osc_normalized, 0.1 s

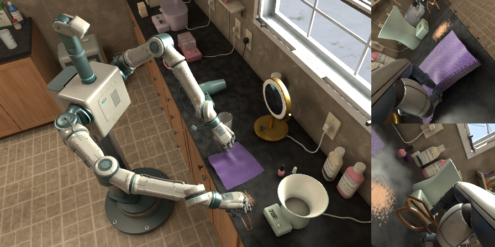R 829 -220 81, 51 -8 -86, 70 63 35, 17, tips 14 19 122, 15 69 122, 7 32 70, -8 29 64, -17 31 56. L 658 69 41, 15 16 -98, -84 54 -4, 0, tips 24 -49 117, 21 -64 123, 6 -36 87, -8 -31 78, -19 -32 71. Camera 915 -683 1135, -34 57 -75, 91 40 -11

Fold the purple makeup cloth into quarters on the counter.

[0.000, 0.000, 0.000, 0.000, 0.000, 0.000, 0.97, 0.000, 0.000, 0.000, 0.000, 0.000, 0.000, 0.000, 0.000, 0.000, 0.000, 0.000, 0.000, 0.000, 0.000, 0.000, 0.000, 0.000, 0.000, 0.000, 0.000, 0.000, 1.00, 0.000, 0.000, 0.000, 0.000, 0.000, 0.000, 0.000, 0.000, 0.000, 0.000, 0.000, 0.000, 0.000, 0.000, 0.000]
